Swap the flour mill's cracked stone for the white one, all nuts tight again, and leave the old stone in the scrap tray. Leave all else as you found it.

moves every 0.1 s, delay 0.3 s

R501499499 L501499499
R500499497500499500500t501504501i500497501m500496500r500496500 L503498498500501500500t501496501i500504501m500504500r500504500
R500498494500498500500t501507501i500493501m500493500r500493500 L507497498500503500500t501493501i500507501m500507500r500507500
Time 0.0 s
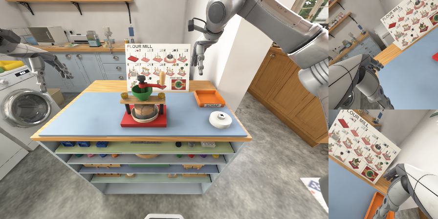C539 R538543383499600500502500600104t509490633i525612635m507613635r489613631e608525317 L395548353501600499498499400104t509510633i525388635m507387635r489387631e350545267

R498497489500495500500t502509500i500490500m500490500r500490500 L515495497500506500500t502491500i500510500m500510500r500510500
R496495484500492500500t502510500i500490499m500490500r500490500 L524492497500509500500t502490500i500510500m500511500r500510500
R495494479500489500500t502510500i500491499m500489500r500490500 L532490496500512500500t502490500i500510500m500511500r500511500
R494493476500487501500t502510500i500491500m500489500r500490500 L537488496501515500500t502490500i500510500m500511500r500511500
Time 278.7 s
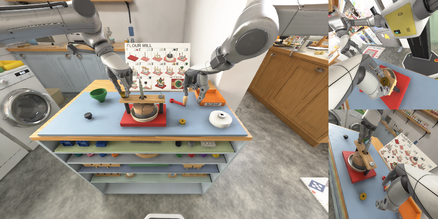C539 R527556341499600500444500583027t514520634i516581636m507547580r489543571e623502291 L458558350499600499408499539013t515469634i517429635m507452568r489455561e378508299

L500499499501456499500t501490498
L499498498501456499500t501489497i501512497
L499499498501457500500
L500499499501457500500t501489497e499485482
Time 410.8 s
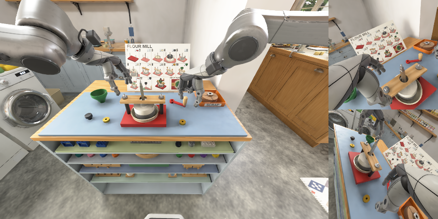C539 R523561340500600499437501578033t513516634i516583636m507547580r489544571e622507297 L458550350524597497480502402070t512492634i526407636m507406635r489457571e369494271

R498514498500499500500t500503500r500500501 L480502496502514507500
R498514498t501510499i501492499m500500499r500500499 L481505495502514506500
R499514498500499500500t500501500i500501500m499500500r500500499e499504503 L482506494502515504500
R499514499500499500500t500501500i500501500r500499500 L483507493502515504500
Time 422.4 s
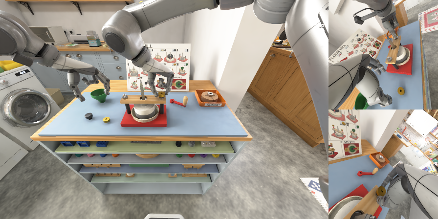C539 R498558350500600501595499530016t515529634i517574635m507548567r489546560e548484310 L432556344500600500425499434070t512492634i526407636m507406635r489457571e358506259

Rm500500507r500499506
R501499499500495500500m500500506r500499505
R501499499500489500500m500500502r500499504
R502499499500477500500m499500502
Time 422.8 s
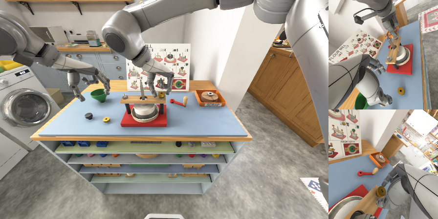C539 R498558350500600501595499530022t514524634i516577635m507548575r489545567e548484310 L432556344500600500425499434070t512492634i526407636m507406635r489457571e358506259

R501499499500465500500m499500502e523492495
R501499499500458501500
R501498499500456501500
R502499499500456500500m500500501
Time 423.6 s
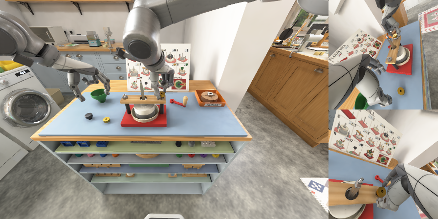C539 R497558351500600500532500595022t514524634i516578635m506547580r489544571e570482307 L432556344500600500425499434070t512492634i526407636m507406635r489457571e358506259

R502500500500456502500e545527505
R502501500500456502500
R501500500500457501500
R501500500500466501500
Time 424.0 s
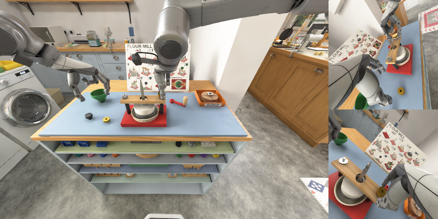C539 R497558351500600500470500595022t514524634i516578635m506547580r489544571e588490309 L432556344500600500425500434070t512492634i526407636m507406635r489457571e358506259

R501499500499477502500
R501499499499488502500
hold
hold
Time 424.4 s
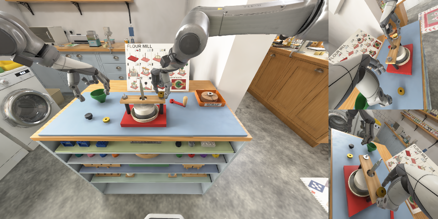C539 R497558351500600500429500570022t514524634i516578635m506547580r489544571e599502312 L432557344500600500425499434070t512492634i526407636m507406635r489457571e358506258

hold
Rt500501500
Rt501504500i500496500
hold
Rt501504500i500495500
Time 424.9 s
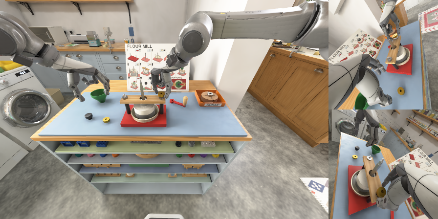C539 R497558351499600500426499568021t514525634i516577635m506547580r489544571e600503312 L432556344500600500425499434070t512492634i526407636m507406635r489457571e358506259

Rt501503500i500495500
Rt501503500i500495500
Rt500498500i500495500
Ri500497500
Rt500504499i500496499
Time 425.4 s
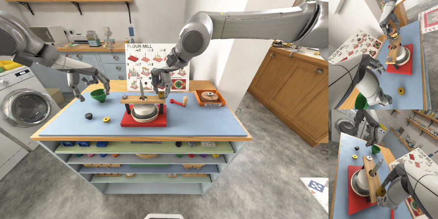C539 R497558351499600500426499568015t515529634i517572635m506547580r489544571e600504312 L432556344500600500425499434070t512492634i526407636m507406635r489457571e358506259

Rt501510498i501492497m500500497r500500497
Rt501507499i501494498
Rt500506499m500500496r500500497
Rt500506499m500500497r500500497
Rt500506499i500494499m500500497r500500497
Rt500506499m500500497r500500497
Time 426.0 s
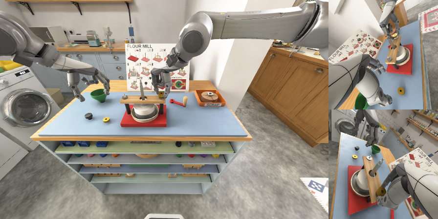C539 R497558351499600500426499568013t515529634i517569635m507547577r489544568e600504312 L432556344500600500425499434070t512492634i526407636m507406635r489457571e358506259

Rt500507499i500493498m500500497r500501497
R501500499500505500500t500507499i501493498m500500497
R501500499500511500500t500507499m500500497r500501498
R501499498500523499500t500508498i501493498m500501497r500501498
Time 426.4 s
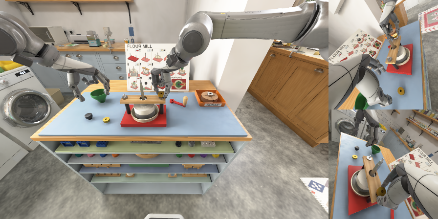C539 R497558351499600500426499568013t515529634i516570635m507547573r489544565e600504312 L432556344500600500425499434070t512492634i526407636m507406635r489457571e358506259

R501499498500535499500t500508498e473466490
R501499498500542500500t500508498i501491498m500501498r499501499
R501499498501544500500t500509498i501489497
R501499499501544499500t500509498i502488497r500501499
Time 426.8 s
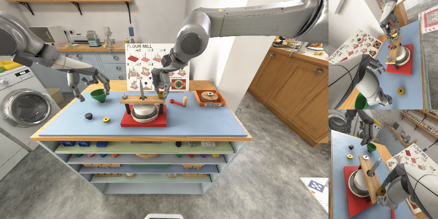C539 R497558351499600499444500583013t515530634i516570635m507548570r489545562e594495310 L432556344499600500425499434070t512492634i526407636m507406635r489457571e358506259

R500500499501545499500t500509498e449477498
R500500498500545499500t500510498
R500500498500545499500t500510498
R500500499500544499500t500510497i501489497e451495501
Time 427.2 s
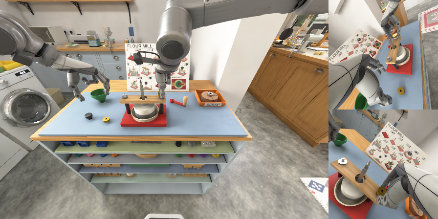C539 R497558351498600500502500600013t515530634i517570635m507548568r489546561e578484307 L432556344500600500425499434070t512492634i526407636m507406635r489457571e358506259

R500499499500544499500t500510497
R500499498500544499500t500510497
R500500498500543499500t500510498
R500500499500535499500t500510498
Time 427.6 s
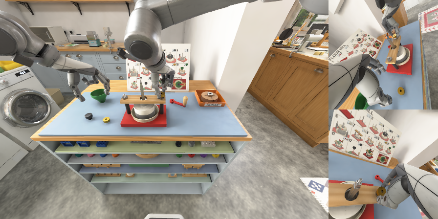C539 R498558351499600501561500579013t515530634i517569635m507548568r489547560e559481307 L432556344499600500425499434070t512492634i526407636m507406635r489457571e358506259

R500500499500523500500t500510498
R500500499500512500500t500510498
Rt500510498
Rt500510497
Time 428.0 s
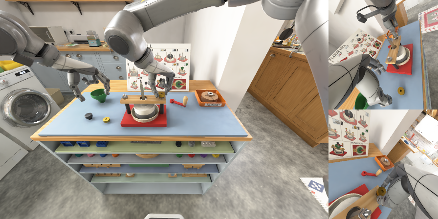C539 R498558350500600501593499536013t515530634i516570635m507548568r489547560e549484310 L432556344499600500425499434070t512492634i526407636m507406635r489457571e359506259

Rt500510497
Rt500508498i502491498
Rt500503499i501496499
Rt500500501i499500500
Rt500499500i499500500
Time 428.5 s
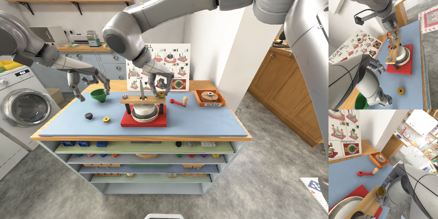C539 R498558350500600501595499530014t515529634i516571636m507548568r489547560e548484310 L432556344500600500425499434070t512492634i526407636m507406635r489457571e358506259

Rt500499500i500501500
Rt500499500
Rt499498500i500502500
Rt499495500i500506500m500499502r500499502
Rm500499506r500499505
Ri500503500m500498508r500499506
Rm500499508r500499506
Rm500500506r500499505
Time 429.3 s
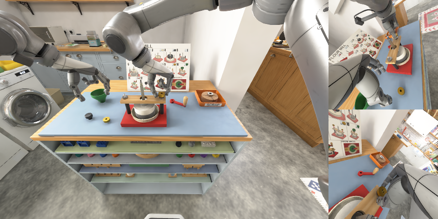C539 R498558350500600501595499530020t514526634i516576636m507548569r489546561e548484310 L432556344500600500425499434070t512492634i526407636m507406635r489457571e358506259

Rm500500502r500498504
R501499499500495500500m500501502r500499503
R501499499500489500500
R501499499500477500500e512493495
